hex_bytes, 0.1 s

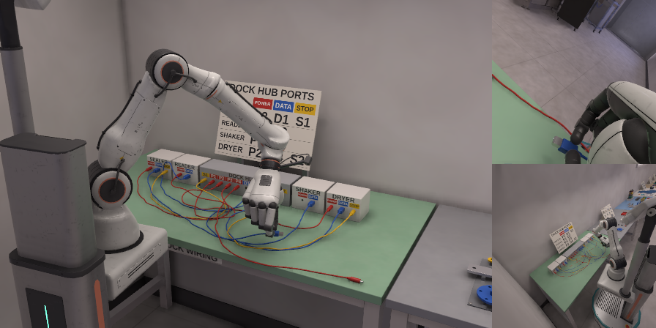R 70 769 1464, 2 100 -7, -28 -6 -96, 1, tips 24 51 155, 27 82 157, 9 64 89, -14 60 80, -31 59 72. Base. Camera 831, 0 35 94, 100 1 0

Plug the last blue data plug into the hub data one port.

79C76879781B83B720FFF800800800800800800800800800800800800800800800800800800
